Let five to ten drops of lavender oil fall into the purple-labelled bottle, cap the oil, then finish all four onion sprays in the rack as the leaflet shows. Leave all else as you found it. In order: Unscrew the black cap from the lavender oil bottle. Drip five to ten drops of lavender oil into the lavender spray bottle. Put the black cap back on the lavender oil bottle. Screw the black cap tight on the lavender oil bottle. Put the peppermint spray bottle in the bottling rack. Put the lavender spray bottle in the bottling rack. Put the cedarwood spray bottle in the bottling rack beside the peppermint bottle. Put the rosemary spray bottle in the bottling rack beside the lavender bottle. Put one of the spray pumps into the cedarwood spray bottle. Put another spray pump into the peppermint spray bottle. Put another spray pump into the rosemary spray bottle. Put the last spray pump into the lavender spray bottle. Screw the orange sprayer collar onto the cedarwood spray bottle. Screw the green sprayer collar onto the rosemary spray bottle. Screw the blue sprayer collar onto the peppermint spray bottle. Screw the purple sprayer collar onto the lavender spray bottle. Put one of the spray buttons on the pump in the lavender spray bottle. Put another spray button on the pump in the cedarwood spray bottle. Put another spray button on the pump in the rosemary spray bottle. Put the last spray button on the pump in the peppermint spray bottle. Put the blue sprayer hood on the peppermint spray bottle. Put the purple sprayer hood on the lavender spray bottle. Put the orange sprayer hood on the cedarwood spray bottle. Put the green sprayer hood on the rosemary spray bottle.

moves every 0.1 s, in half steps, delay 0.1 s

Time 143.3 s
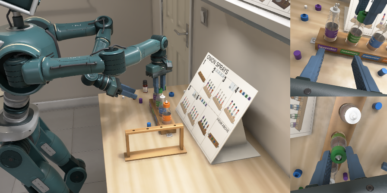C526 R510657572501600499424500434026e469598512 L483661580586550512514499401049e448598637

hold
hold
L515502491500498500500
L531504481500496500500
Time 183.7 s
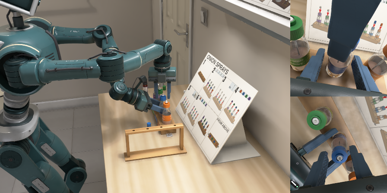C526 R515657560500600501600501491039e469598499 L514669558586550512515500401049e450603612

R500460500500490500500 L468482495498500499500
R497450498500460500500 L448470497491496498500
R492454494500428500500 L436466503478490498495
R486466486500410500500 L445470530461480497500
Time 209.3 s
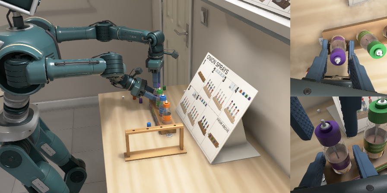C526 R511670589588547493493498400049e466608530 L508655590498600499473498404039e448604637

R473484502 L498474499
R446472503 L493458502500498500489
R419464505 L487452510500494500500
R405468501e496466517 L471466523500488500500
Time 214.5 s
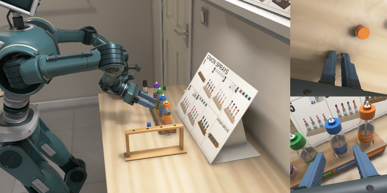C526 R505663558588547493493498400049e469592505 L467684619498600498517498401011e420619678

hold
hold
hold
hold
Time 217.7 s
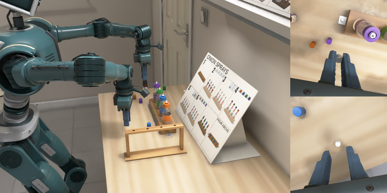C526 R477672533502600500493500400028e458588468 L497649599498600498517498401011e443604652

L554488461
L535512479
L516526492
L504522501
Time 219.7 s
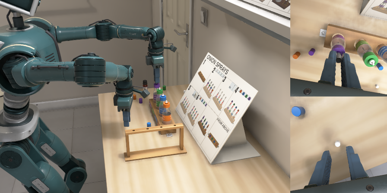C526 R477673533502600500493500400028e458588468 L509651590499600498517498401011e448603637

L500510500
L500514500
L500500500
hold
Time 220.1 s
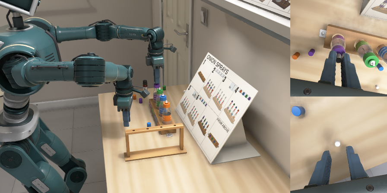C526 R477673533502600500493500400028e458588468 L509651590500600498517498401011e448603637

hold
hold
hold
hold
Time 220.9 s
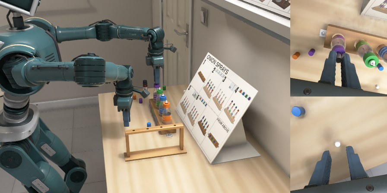C526 R477673533502600500493500400028e458588468 L509651590499600498517498401011e448603637

R500514500 L500500500500500500514
R499528502 L500498500500500500513
R499542502 L501490498
R502544501 L501478498
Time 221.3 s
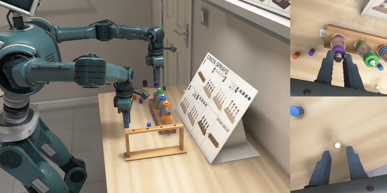C526 R477675533502600500493500400028e458590469 L508651590499600498517498401022e448603637

R502542501 L500472500
R500532503 L500474500
R499520502 L500484500
R500510500
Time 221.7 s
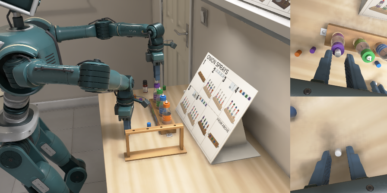C526 R477684533502600500493500400028e460594471 L509646590499600498517498401024e448600636

hold
hold
R500500500500500500472
hold
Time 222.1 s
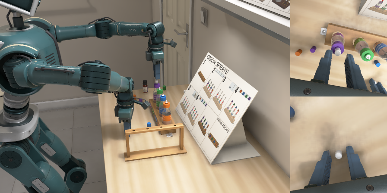C526 R477685533502600500493500400028e460595471 L509645590499600498517498401024e448600636

hold
hold
hold
hold
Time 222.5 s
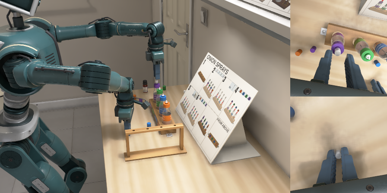C526 R477685533502600500493500400011e460595471 L509645590499600498517498401024e448600636

hold
hold
hold
hold
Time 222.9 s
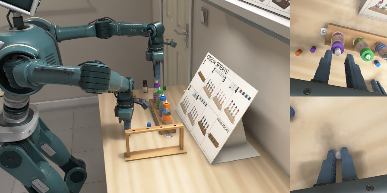C526 R477685533502600500493500400011e460595471 L509645590499600498517498401024e448600636

hold
hold
hold
hold
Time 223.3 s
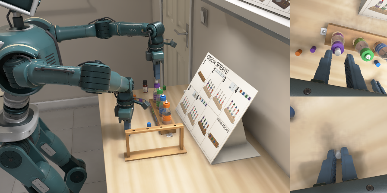C526 R477685533502600500493500400011e460595471 L509645590499600498517498401024e448600636

R500480500 L505486507501500496504
R504456501 L510476516502502491500
R520428503 L525488536501504483500
R538414507e493456499 L540512555502506476500
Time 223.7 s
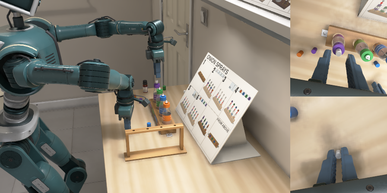C526 R477681533502600500493500400011e460593470 L510643591502600498516498401028e448599637

R559412509 L551534574501506470500
R574418513 L556544581503506467500
R584426516 L559550583503506464500
R589434517 L560550581503506464500
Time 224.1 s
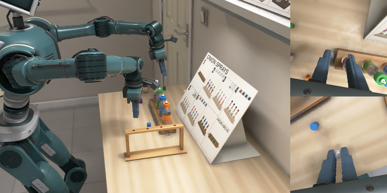C526 R488663535501600500493501400011e459585471 L519648605522598499511497401028e444602648

R592436517 L559552580503506464500
R589438517 L557554573505506465500
R580454515e516488554 L554564561504504470500
R567476512 L549568547504502475500
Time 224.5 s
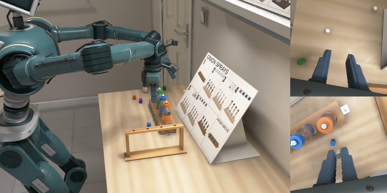C526 R507649539501600500493500400011e462583481 L531659622546589500506497400028e439609658

R542504505 L536560526502502484500
R520524501 L521542509
R507520498 L510522500
hold
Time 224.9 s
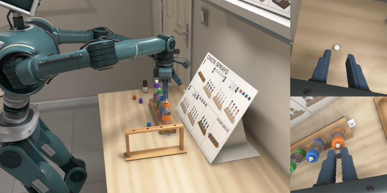C526 R517648541501600500493500400011e465584488 L538671628556583501504499400028e439616657

hold
hold
hold
hold
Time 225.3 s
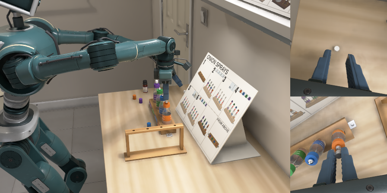C526 R517649541502600500493500400011e465584488 L538672628556583501504499400028e439617656

hold
R500502500
R500504500
R503508500
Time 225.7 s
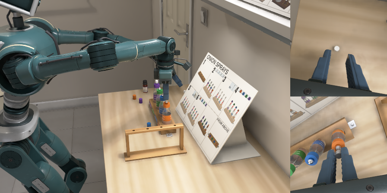C526 R517649541502600500493500400011e465584488 L538672628556583501504499400028e439617656

R503510500
R503510500
R500510500
R500510500
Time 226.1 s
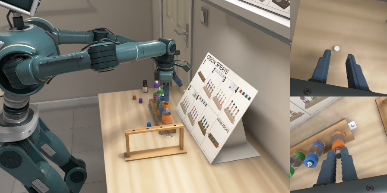C526 R517651540502600500493500400011e465585488 L538672628556583501504499400028e439617656

R501510498
R501510498
R501512498
R501516498
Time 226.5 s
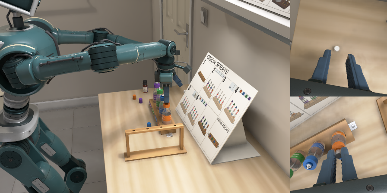C526 R517653540502600500493501400011e465586488 L538672628556583501504499400028e439617656

R500500500
hold
hold
hold
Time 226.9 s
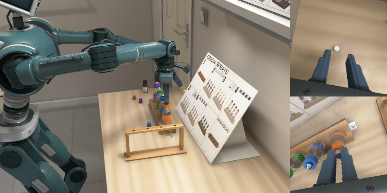C526 R517653540502600500493500400011e465586488 L538672628556583501504499400028e439617656

hold
hold
hold
hold
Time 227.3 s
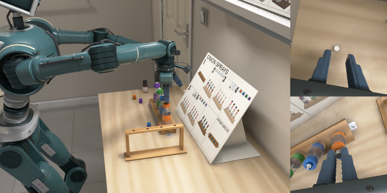C526 R517652540502600500493500400011e465586488 L538672628556583501504499400028e439617656

hold
hold
R501500498500500500515 L509510502
R500498500500500500513 L517522504
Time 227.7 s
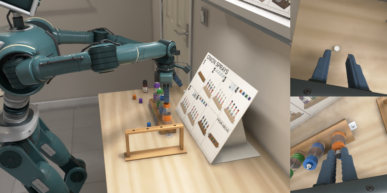C526 R517652540502600500493500400011e465586488 L538672628556583501504499400028e439617656

R500488500 L525534504
R497478500 L526538506
R497472500 L523534503
R500474500 L517526501
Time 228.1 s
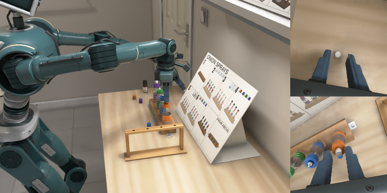C526 R517650540502600500493500400024e465585488 L543678629556583501504499400028e441620650

R502484501 L512516502
L507508501
hold
R500500500
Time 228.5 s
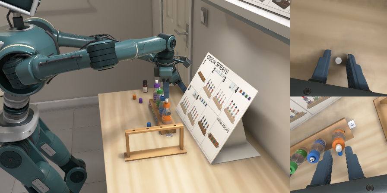C526 R517647541502600500493500400024e465583488 L546682630556583501504499400028e443622645

hold
L500500500500500500472
hold
hold
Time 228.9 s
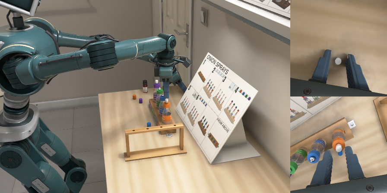C526 R517647541502600500493500400024e465583488 L546682630556583501504499400024e443622644

hold
hold
hold
hold
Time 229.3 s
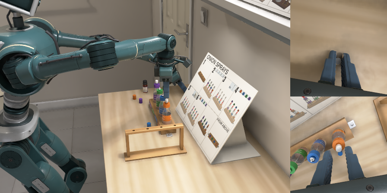C526 R517647541502600500493500400024e465583488 L546682630556583501504499400011e443622644

hold
hold
hold
hold
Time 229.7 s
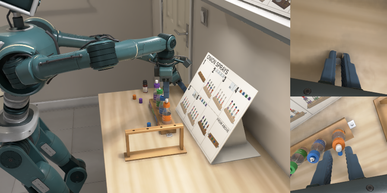C526 R517647541502600500493500400024e465583488 L546682630556583501504499400011e443622644

R502492484 L500482500
R505484465 L498460496
R510476439 L491432483
R514476422 L481422467500502500500
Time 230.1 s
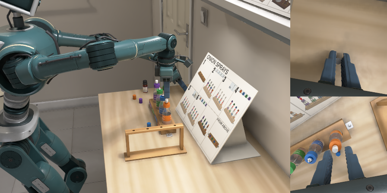C526 R518645537502600500493500400024e464583486 L546678629556583501504499400011e443620646

R517478408 L467424445500504500500
R516486403 L454436430500506500500
R517500398e477502451 L448448418499506502500
R516512400e479508455 L448454415500504503500
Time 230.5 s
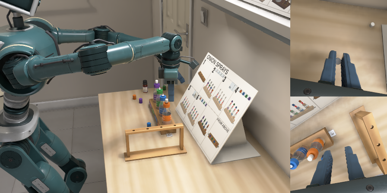C526 R521641519502600501493501400024e460583475 L539663619557582500502499400011e441612653

R516520406e482510462 L447456412502504501500
R515526414 L449456413500506500500
R511522435 L448456415
R507516457 L446454414499504502500
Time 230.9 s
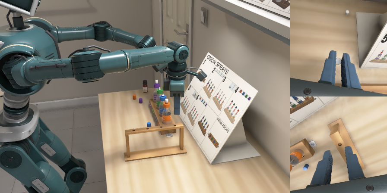C526 R524645500501600501493501400024e456585467 L528653601556583498498499400011e442607653

R505508478 L446454414499504502500
L448458415500506500500
R500500500 L455474425
L462492439500504500500
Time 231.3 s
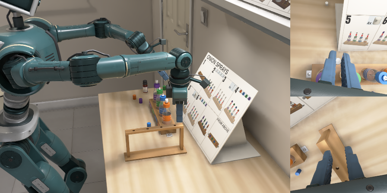C526 R525647494501600500493501400024e456586465 L517644583556583496495499400011e445602648

L477514461
L488528483
L497524498
L500508500
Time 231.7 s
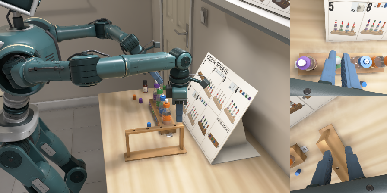C526 R525647494502600500493500400024e456586465 L512645574556583495494499400011e446602643

hold
hold
hold
hold
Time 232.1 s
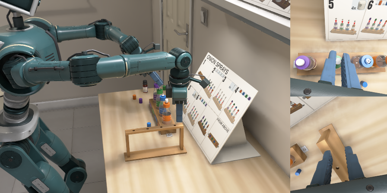C526 R525647494502600500493500400024e456586465 L512646574556583495493499400011e446603643

hold
hold
L500504500
L497506500
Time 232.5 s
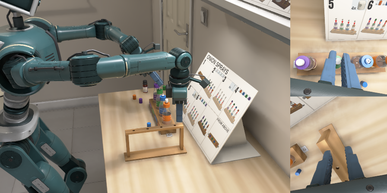C526 R525647494502600500493500400024e456586465 L512646574556583495493499400011e446603643

L497510500
L497510500
L498510499
L500510500
